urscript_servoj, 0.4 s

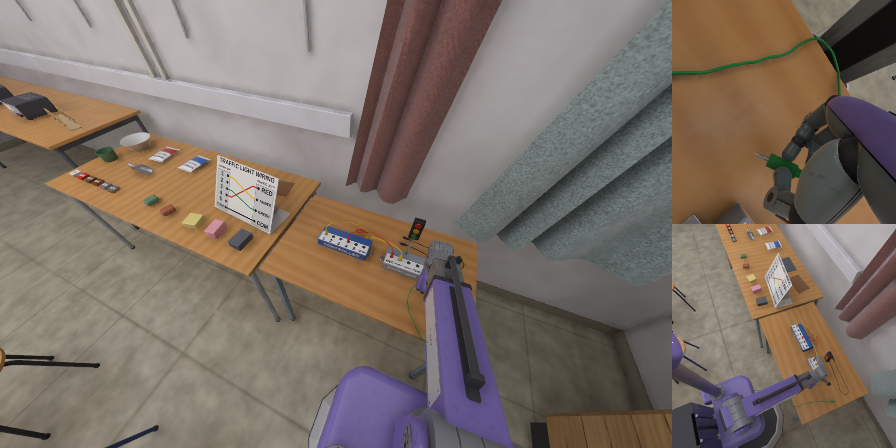R joints -4 73 70 -1 -85 168, 561 29 55, 40 14 -90, -87 -24 -42, 0, tips 18 36 104, 19 58 104, 7 33 77, -8 30 70, -17 31 62. Torso joints 709. Base. Head 23 49. Camera 28 202 926, 61 26 -75, 39 -92 0
servoj([-0.0770, 1.2674, 0.070, -0.0122, -1.4752, 2.9381])
rq_move(255)
set_thumb([0.018, 0.036, 0.104])
set_index([0.019, 0.058, 0.104])
set_middle([0.007, 0.033, 0.077])
set_ring([-0.008, 0.030, 0.070])
set_little([-0.017, 0.031, 0.062])
set_torso([0.709])
set_base([0.000, 0.000, 0.0000])
set_head([0.4006, 0.8486])

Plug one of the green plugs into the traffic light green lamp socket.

servoj([0.0083, 1.2878, 0.072, 0.2610, -1.4520, 2.9314])
set_thumb([0.018, 0.037, 0.103])
set_index([0.019, 0.056, 0.102])
set_ring([-0.008, 0.030, 0.068])
set_head([0.3991, 0.8486])
